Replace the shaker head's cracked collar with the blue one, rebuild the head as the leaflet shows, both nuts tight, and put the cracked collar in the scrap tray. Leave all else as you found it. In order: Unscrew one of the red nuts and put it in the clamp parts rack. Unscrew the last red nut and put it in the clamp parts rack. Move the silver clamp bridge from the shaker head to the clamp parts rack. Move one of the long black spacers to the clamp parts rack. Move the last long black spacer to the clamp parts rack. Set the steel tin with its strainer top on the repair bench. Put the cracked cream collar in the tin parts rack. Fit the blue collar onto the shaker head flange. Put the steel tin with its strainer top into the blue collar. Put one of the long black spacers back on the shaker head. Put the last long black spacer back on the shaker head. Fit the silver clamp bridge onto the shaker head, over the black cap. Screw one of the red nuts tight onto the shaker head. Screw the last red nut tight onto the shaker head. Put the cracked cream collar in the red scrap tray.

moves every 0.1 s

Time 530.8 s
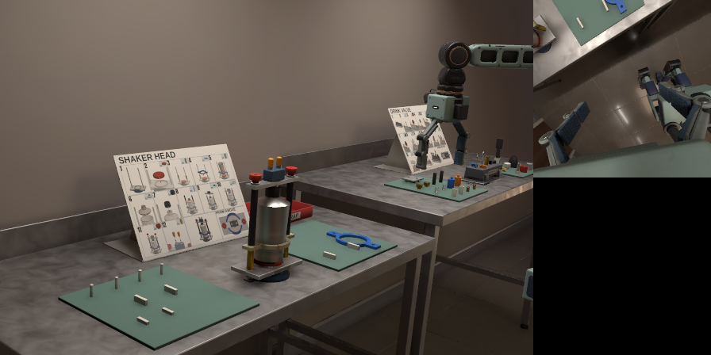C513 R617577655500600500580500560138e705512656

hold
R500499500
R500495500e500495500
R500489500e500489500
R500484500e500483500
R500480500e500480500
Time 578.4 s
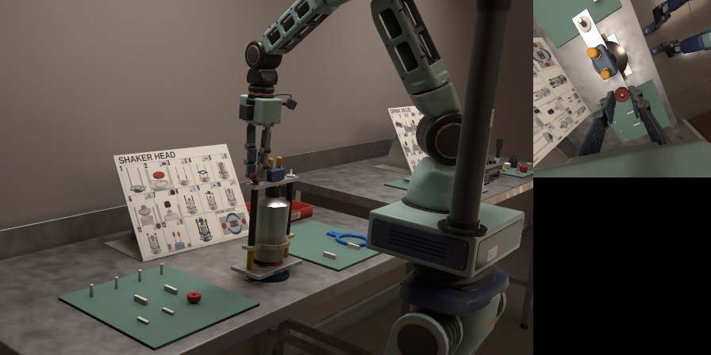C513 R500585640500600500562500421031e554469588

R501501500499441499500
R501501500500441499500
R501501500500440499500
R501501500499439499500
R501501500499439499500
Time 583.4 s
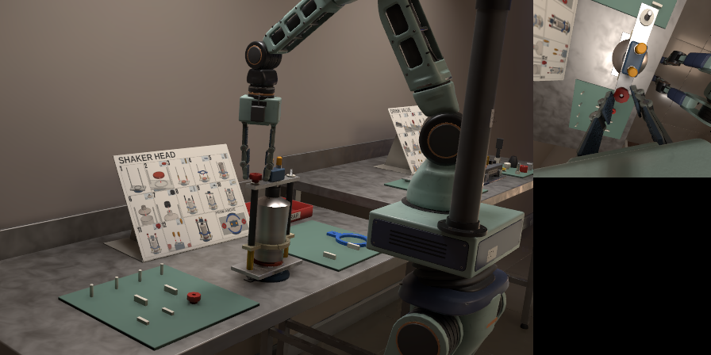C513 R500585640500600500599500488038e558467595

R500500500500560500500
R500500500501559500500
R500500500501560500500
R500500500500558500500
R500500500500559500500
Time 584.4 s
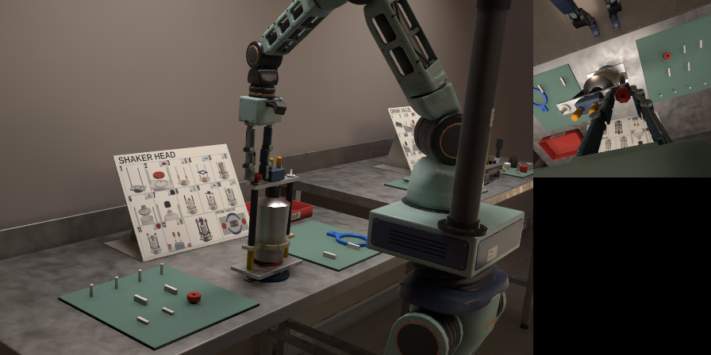C513 R500585640500600500431500427038e548471581

R500500500500502500500
hold
R500500500501497500489
R500500500500484500500
R500500500500468500500
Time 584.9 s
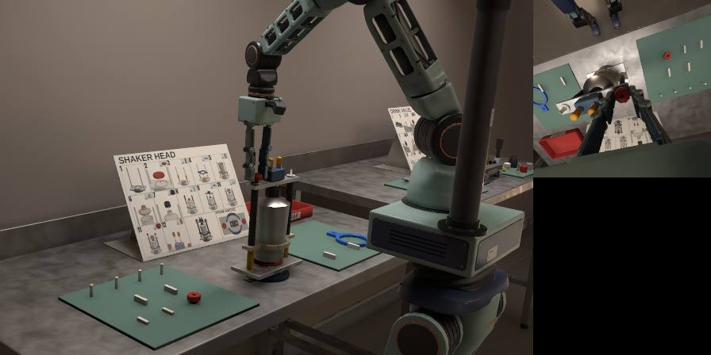C513 R500585640500600500433500425034e549471582

R500500500500454500500
R500500500500444500500
R500500500500440500500
R500500500499441500500
R500500500499441500500
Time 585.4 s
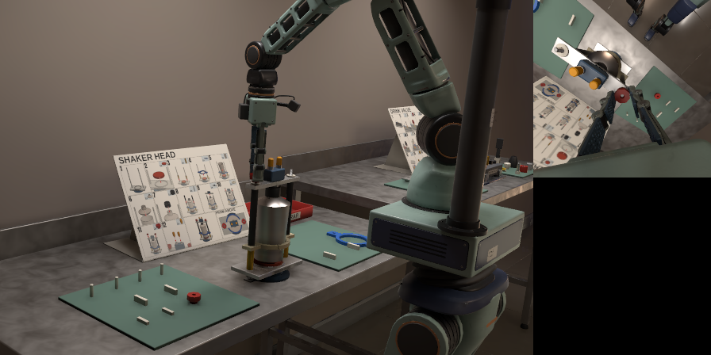C513 R500585640500600501532500405031e553469588

R500499500499440500500
R500499499499441500500
R500499499499440500500
R501499499499440500500
R501499499499441499500
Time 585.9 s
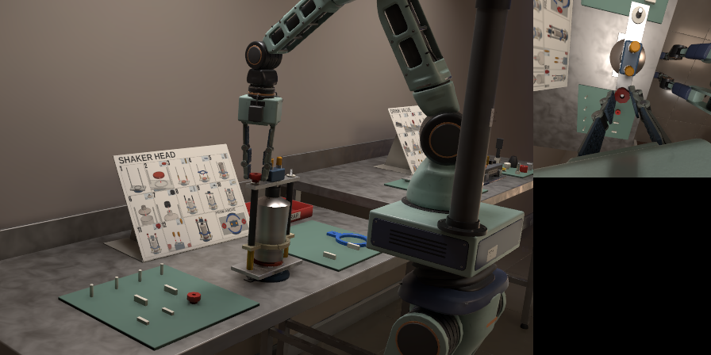C513 R500585641500600501597500477031e558467594

R501499499499440499500
R501499499499440499500
R501499499499441500500
R502499499500440500500
R502499499500441500500
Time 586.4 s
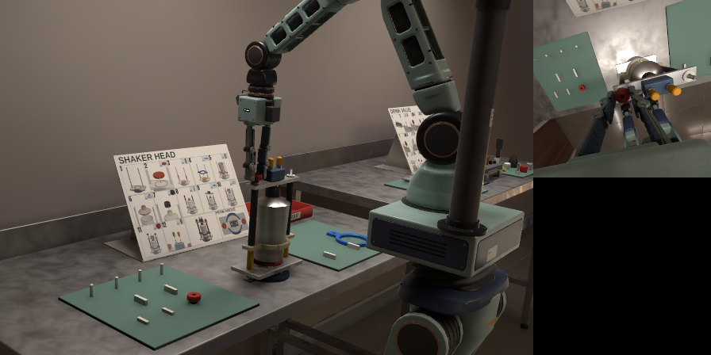C513 R500585640500600500554500584031e561466599

R502499499499440499500
R502499500499440499500e502501506
R502499500500440499500
R502499500500441500500
R502499500500441500500
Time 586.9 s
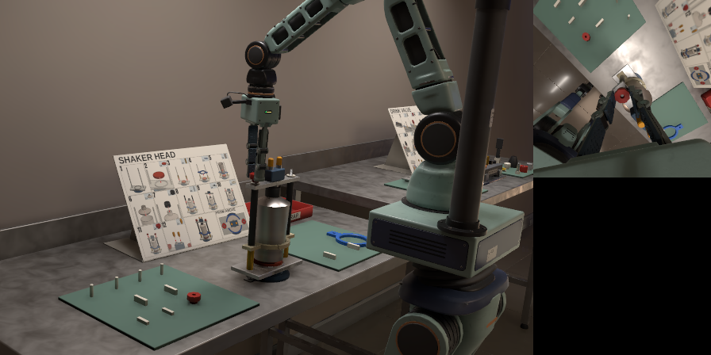C513 R500585640500600500457500590031e564466603

R502499500500441500500
R502499501500441499500
R502499501500441499500
R502499501500441500500
R501499501500440500500
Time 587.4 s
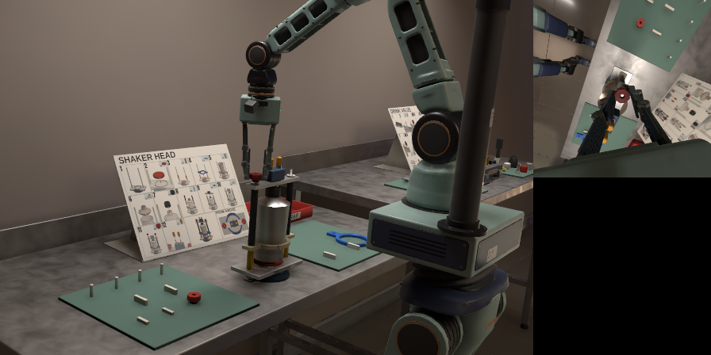C513 R500585640500600500400500500031e567467608

R501499501500442500500
R501499501500447500500
R501499501500454500500
R501499501500462500500
R500499501500478500500e504502508
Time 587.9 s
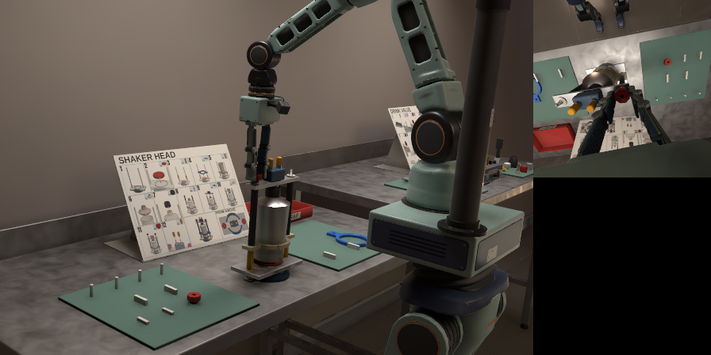C513 R500585640500600500444500417031e569467612

hold
hold
R500499500500516500510
R500499500500534500507
R500499500500547500500
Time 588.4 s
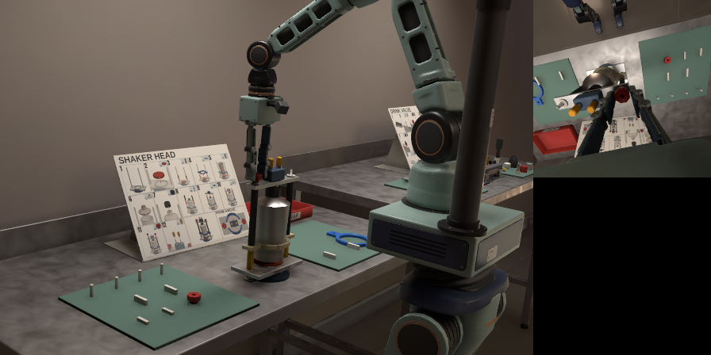C513 R500584640500600500434500425037e569467612

R500500500500556500500
R500501500500559499500
R500500500500559499500
R500500499500559500500
R500500499501560500500
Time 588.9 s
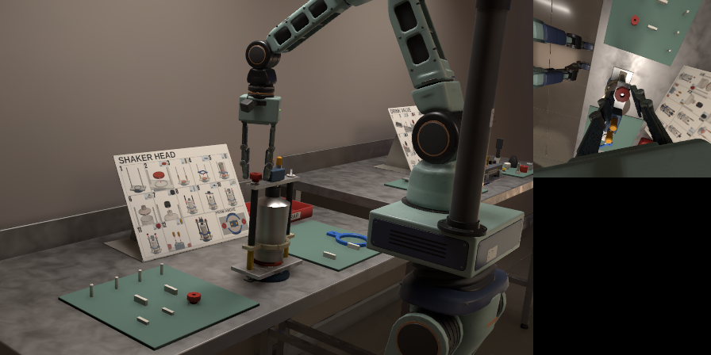C513 R500584640500600500401500512038e566467607

R500500500500559500500
R500500500500560500500
R500500501500560500500
R500500500500559500500
R500500500500560500500
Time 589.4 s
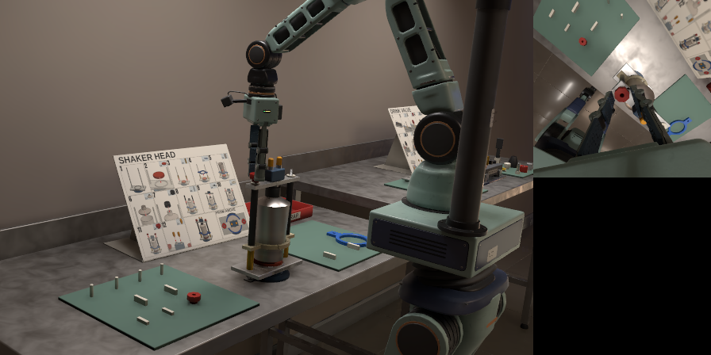C513 R500584640500600500468500595038e564466603

R500500500500560499500
R500500500500559499500
R500501500501559500500
R500500499501559500500
R500500499500559500500
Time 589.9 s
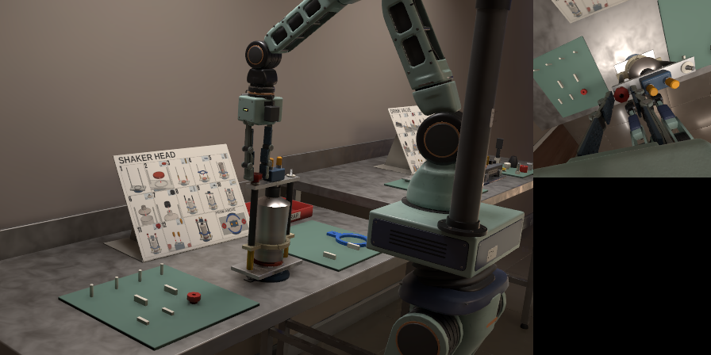C513 R500584640500600500579500561038e561466598

R500500500500559500500
R500500501500560500500
R500500500500559500500
R500500500500560500500e492502488
R500500500501560500500
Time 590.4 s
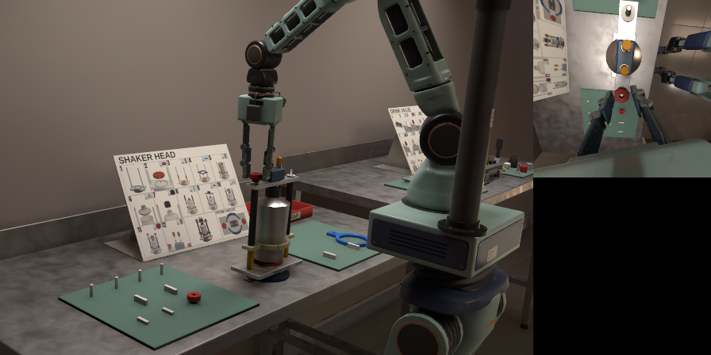C513 R500584640500600500590500455038e558467594

R500500500501560500500
R500500500500559500500
R500500500500559500500
R500500500500559500500
R500500500500558500500
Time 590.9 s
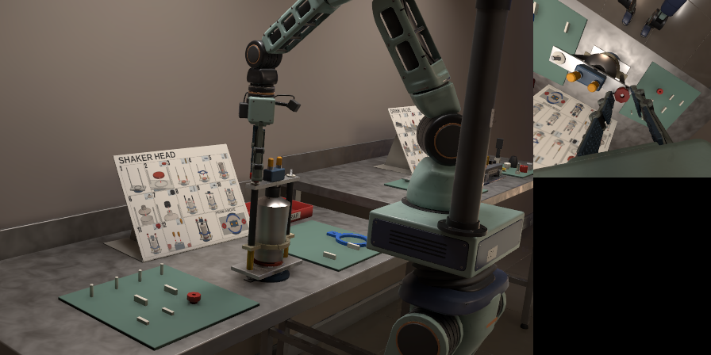C513 R500584640500600500499500400038e554469588

R500500500500560500500
R500500500500556499500e484508481
R500500500500534499500
R499500500501511500500
hold
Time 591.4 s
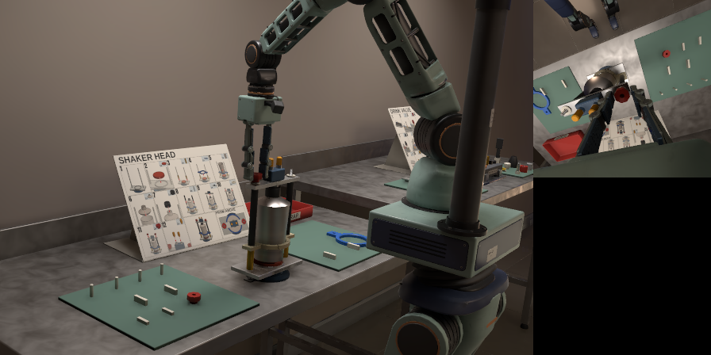C513 R500584640500600500430500429038e549471581

hold
R500500499500483500489
R500500499500466500500
R500500500500453500500
R500500500500445500500
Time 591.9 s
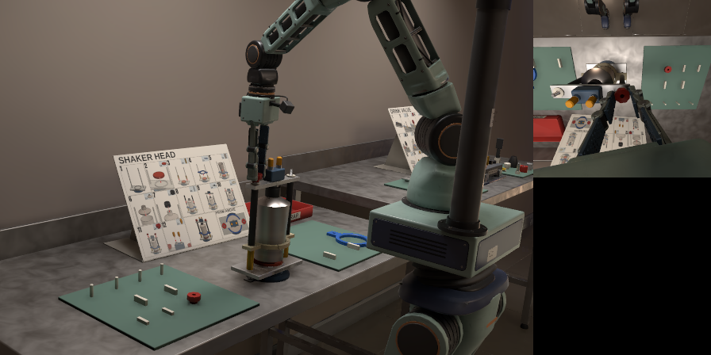C513 R500584640500600500467500406031e551470584

R500500500499442500500
R500500500499440500495
R500500500500440500500
R500500500500440500500
R500500499499441500500
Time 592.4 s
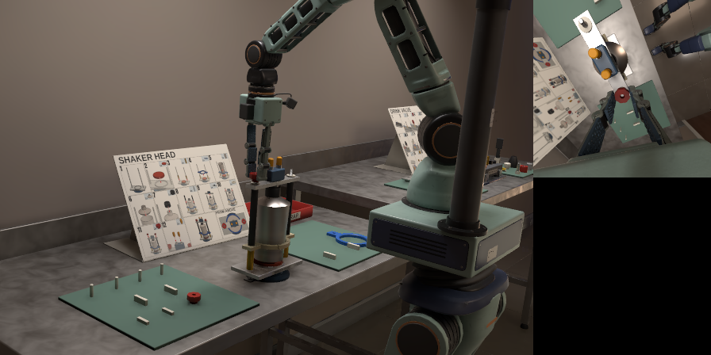C513 R500584641500600500570500429031e556468591

R500500499499441500500
R501500499499441500500
R501500499499440500500
R501500499500440499500
R501500499500441499500
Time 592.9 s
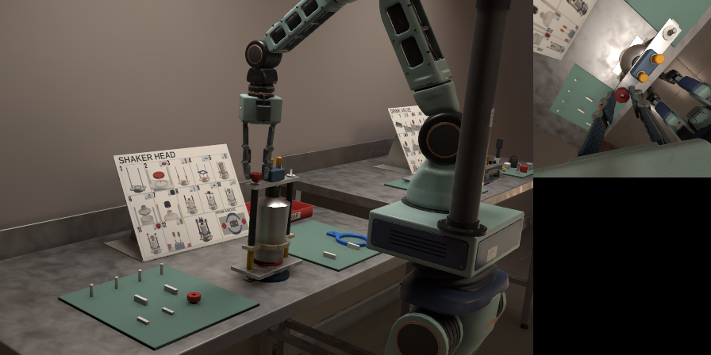C513 R500584641500600501595500532031e560467596

R501500499499440499500
R502500499499440499500e503500506
R502500499499441499500
R502500499500442499500
R502500499499441500500
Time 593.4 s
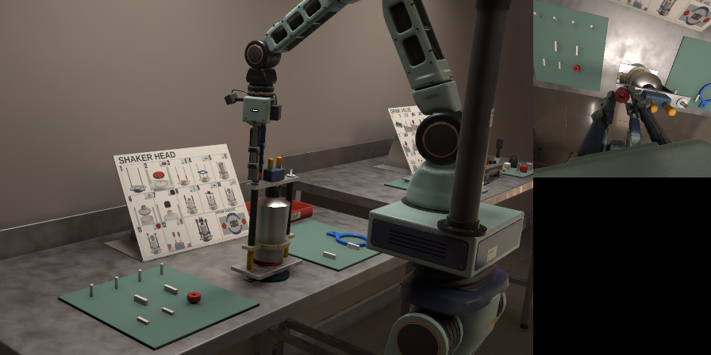C513 R500584640500600500523500597031e562466600

R502500500499440500500
R502500500500440499500
R502500500500441499500
R502500500500440499500
R502500501499440500500
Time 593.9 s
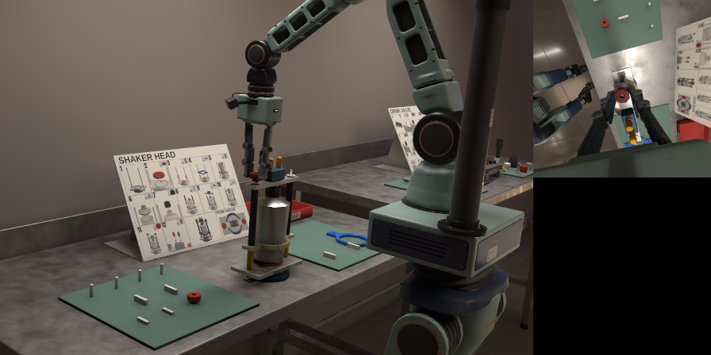C513 R500584640500600500416500554031e565466605

R502500501499440500500
R502500501500440500500
R501500501500440500500
R501500501500443499500
R501500501500449500500
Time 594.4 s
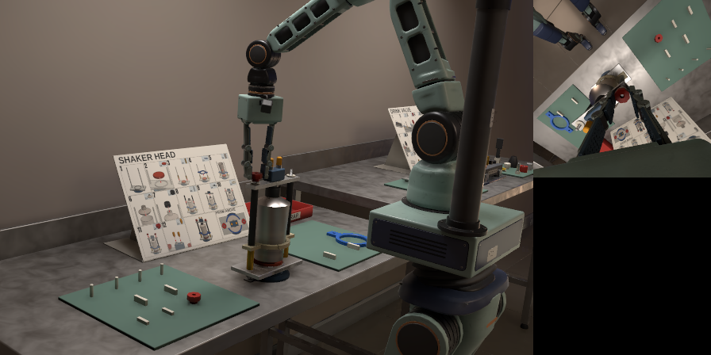C513 R500584640500600500410500457031e568467610

R501500501500455500500
R501500501500462500500
R500500501500478500500
hold
hold
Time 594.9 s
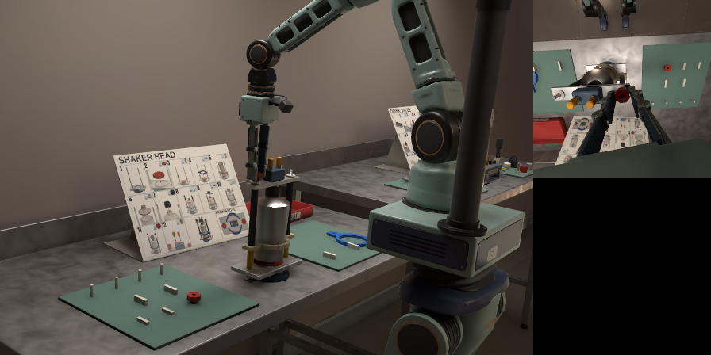C513 R500584640500600500454500411031e569467613

R500500500500503500510
R500500500500516500507
R500500500500532500500
R500500500500546500500
R500500500500555500500
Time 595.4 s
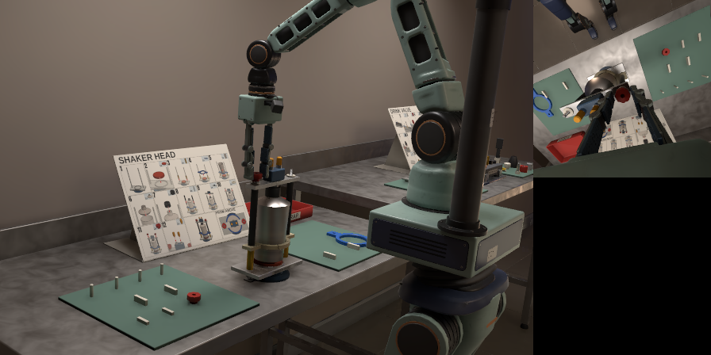C513 R500584640500600500421500439038e568467611

R500500500501559500500
R500500499501558499500
R500500500500559499500
R500500500500560500500
R500500500500560500500
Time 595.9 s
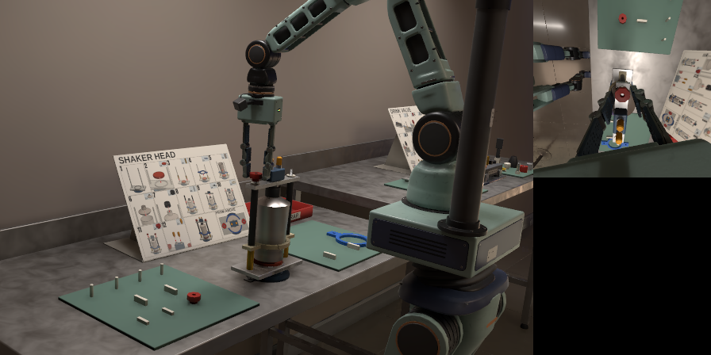C513 R500584640500600500411500545038e565466606

R500500500500559500500
R500500500500560500500
R500500500501559500500
R500500500501559500500
R500500500500560500500
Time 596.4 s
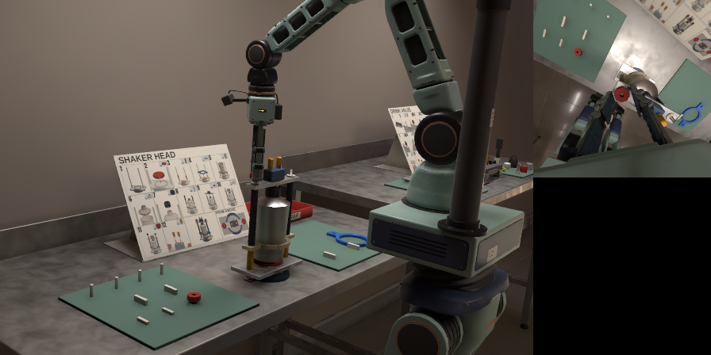C513 R500584640500600500502500600038e563466601

R500500500500559500500
R500500500500560500500
R500500500500560500500
R500500500500560500500
R500500500500559500500
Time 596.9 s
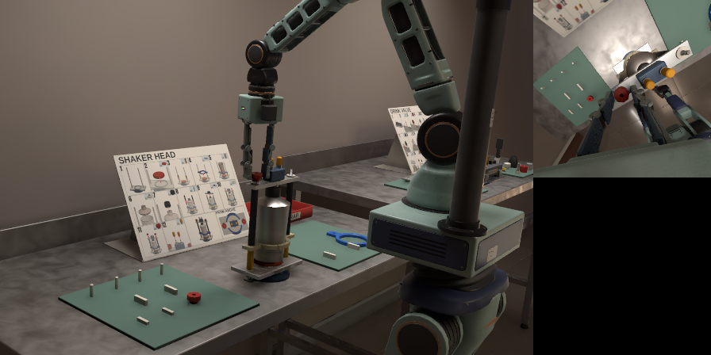C513 R500584640500600500591500542038e560466597

R500500500500559500500
R500500500500559500500
R500500500500560500500
R500500499500559500500
R500500500500560500500
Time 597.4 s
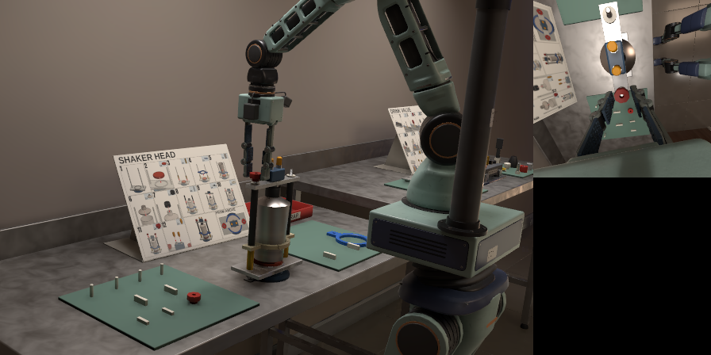C513 R500584640500600500577500437038e557467593

R500500500501560499500
R500501500501558499500
R500500500500559500500
R500500500500559500500
R500500500500560500500
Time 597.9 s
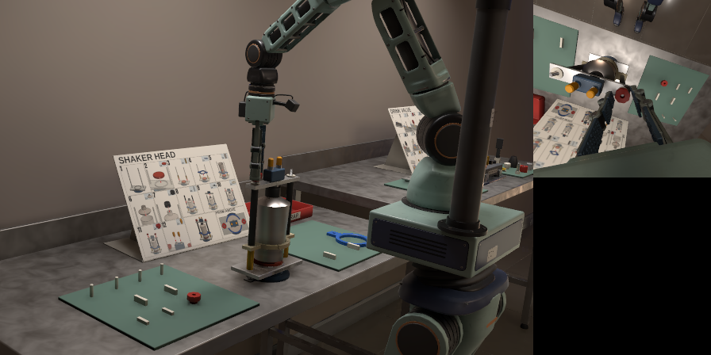C513 R501584640500600500487500401038e553469587

R500500500501556500500e484508479
R500500500501534500500
R499500499500511500500
hold
hold
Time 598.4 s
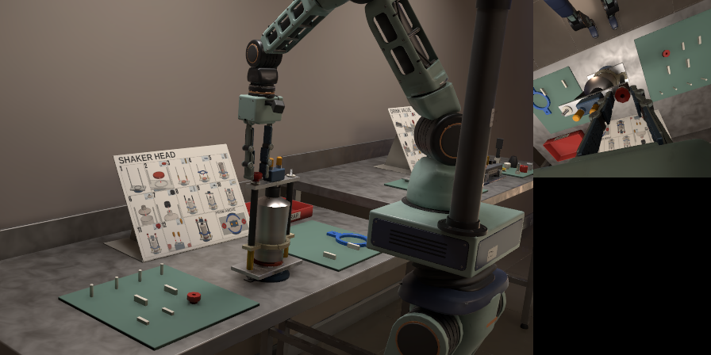C513 R500584640500600500430500429038e549471582

R500500499500488500489e496503494
R500500500500474500500
R500500500500459500500
R500500501500449500500
R500500500500444500500
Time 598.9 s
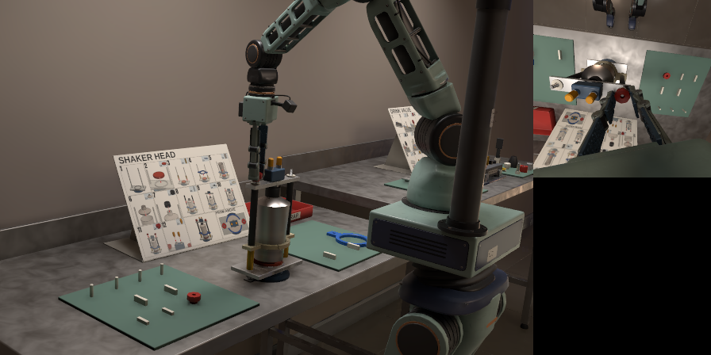C513 R501584640500600500480500402031e550470583

R500500500500443500495
R500500500500442500500
R500500500499442500500
R500500499499443500500
R500500499499443500500
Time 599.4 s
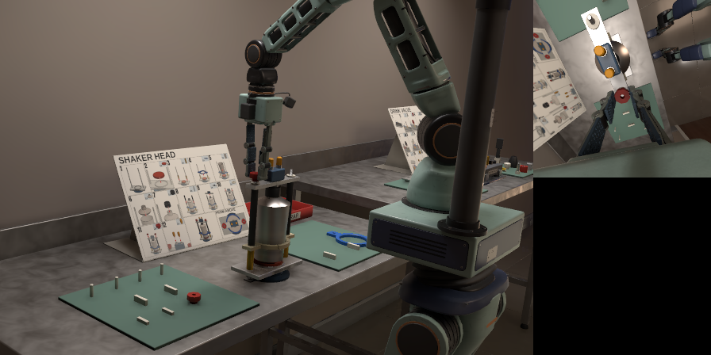C513 R500584641500600501577500436031e555468590

R500500499499443500500
R500500499499442500500
R501500498499443500500
R501500498499444500500
R501500498499443499500
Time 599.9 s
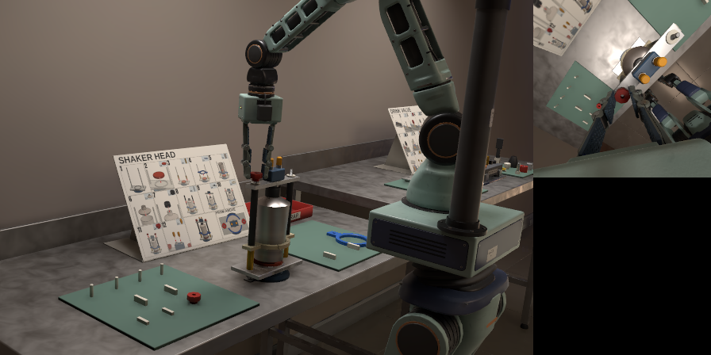C513 R500584641500600501593500537031e559467595

R502500498499441499500
R502500499499443499500
R502500499499443499500
R502500499500443499500
R503500499500443499500
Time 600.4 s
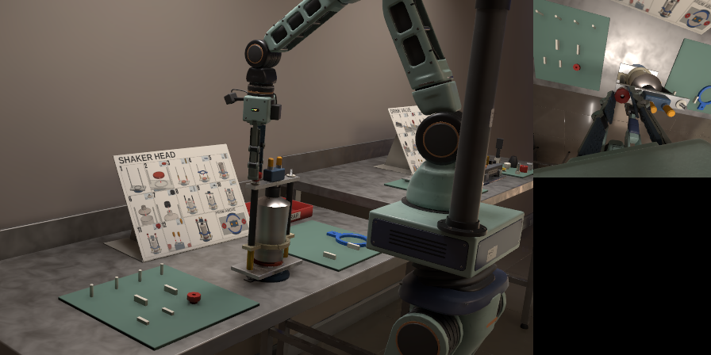C513 R500584640500600500510500599031e562466600

R503500500500442499500
R503500500500442499500
R503500500500443499500
R503500501500444499500
R502500501499443499500
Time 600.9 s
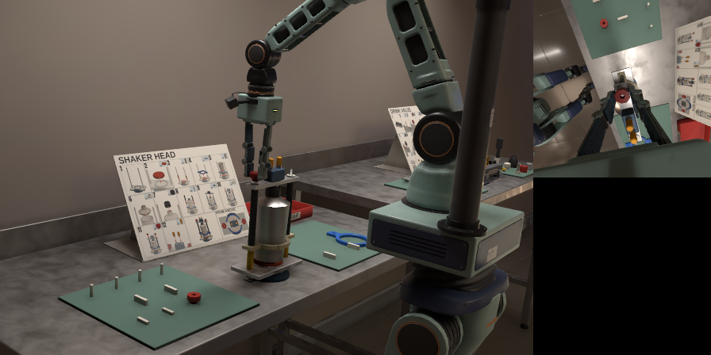C513 R500584640500600500417500555031e565466604

R502500501499442499500
R502500501500443500500
R502500501500443500500
R501499502500443499500e503501505
R501498502500444500500
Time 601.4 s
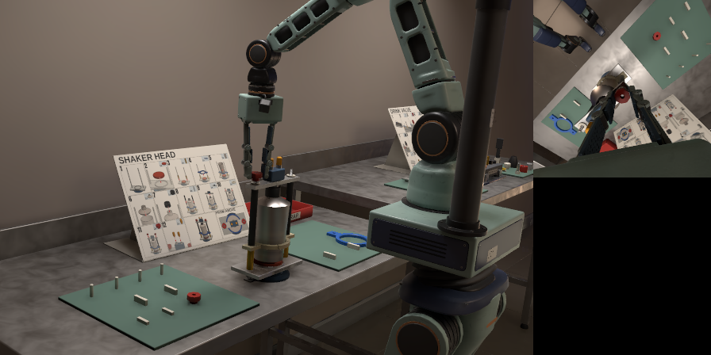C513 R500584640500600500412500452031e567467609

R500498501500459500500
R500497501500473500500
R500497501500479500500
R500497501500480500500e509502513
R500496500500480500500e518506529
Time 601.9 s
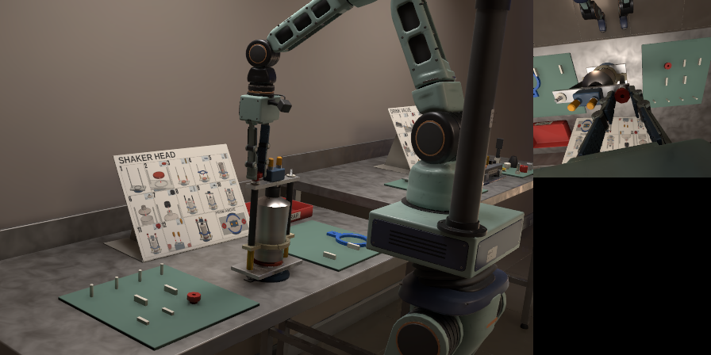C513 R501584640501600500450500414031e570467613

R500495501500484501500e520508532
R500495501500492501500e513505518
hold
hold
R501500500500500500500
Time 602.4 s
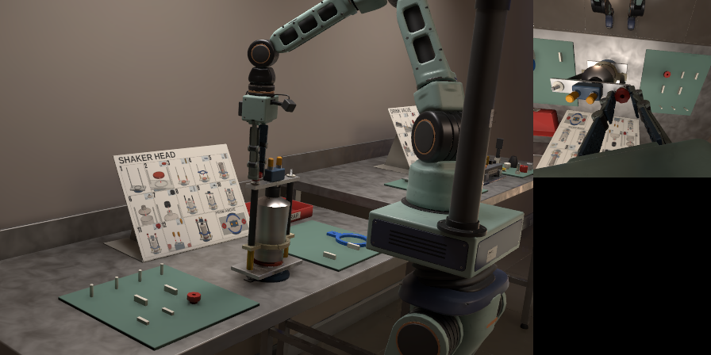C513 R501584640501600500467500406031e575470622

hold
hold
hold
R500500500500500500500
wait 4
R500498500500512500510
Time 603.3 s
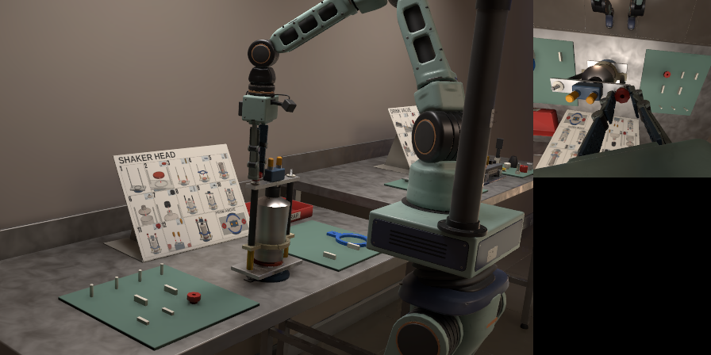C513 R501584640500600500467500406031e574470622

R500496500500526500507
R500497500500539500500
R500500500500550500500
R499501500500555500500
R499501500500555500500
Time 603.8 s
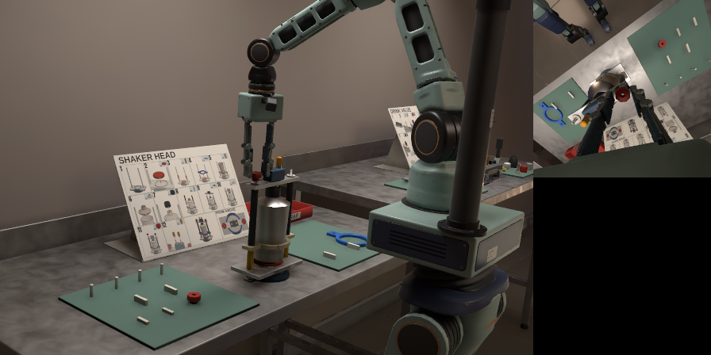C513 R500583640500600500411500455038e572468617

R500501500501555500500
R500501500501556500500
R500501500500556500500
R500502500500551500500
R500501500500532500500
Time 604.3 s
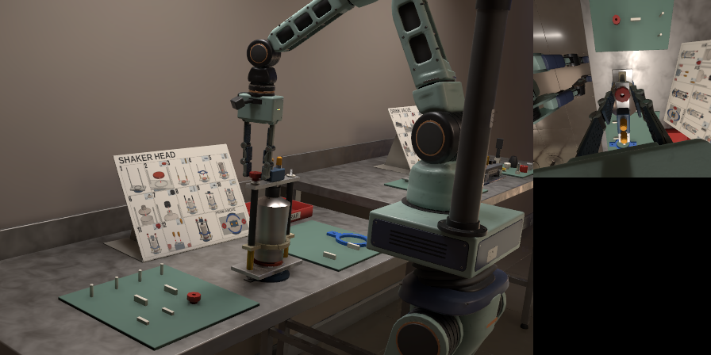C513 R500584640500600500415500553038e569467611

R500500500500511500500
hold
hold
R500500500500488500489
R500500500500475500500
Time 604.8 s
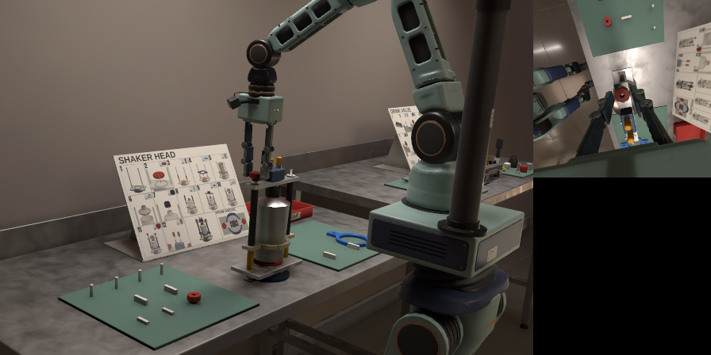C513 R500584640500600500416500555038e569467611

R501500500500461500500
R501500500500450500500
R501500499500446500500
R501500499500445500496
R501499500500444499500
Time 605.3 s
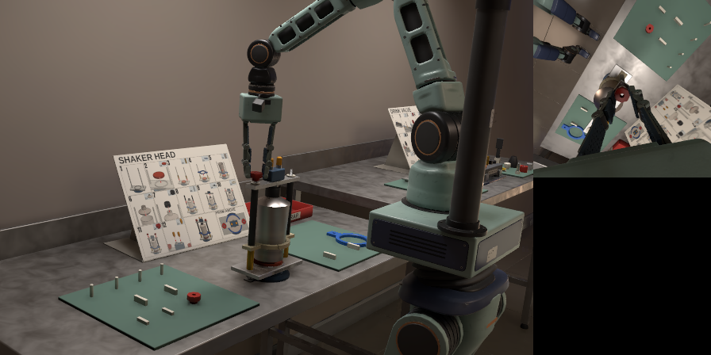C513 R500584640500600500405500469031e572468616

R501498500500444499500
R501498499499445500500
R501497500499449500500e512506519
R501497500500468500500
R501498500500488500500
